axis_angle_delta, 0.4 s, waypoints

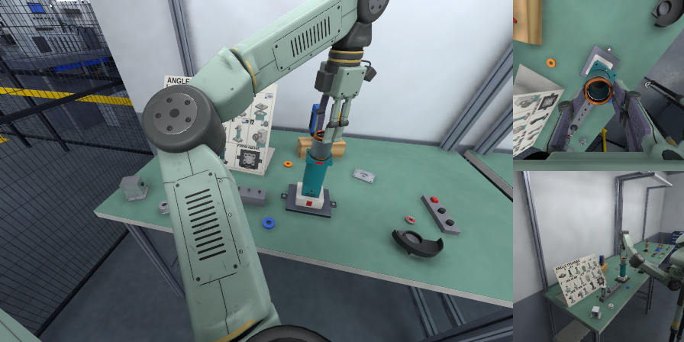R 701 44 263, 0 1 -100, -77 -64 -1, 48. Base. Head 23 39. Camera 235 34 479, 71 31 -63, 39 -92 0

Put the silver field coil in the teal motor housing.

position: -0.1 -0.1 -0.9; gripper: 3.8
